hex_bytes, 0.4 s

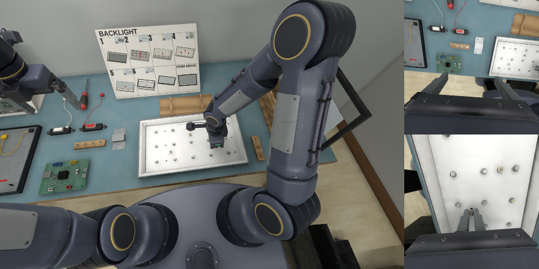R 47 689 325, 1 100 -1, -14 1 99, 11. L -396 402 297, 0 100 0, 99 0 15, 110. Base. Head -8 62. Camera 736, 0 88 47, 100 0 0

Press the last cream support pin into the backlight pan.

8087FD820800800800F14800800800800800800000800800800800800
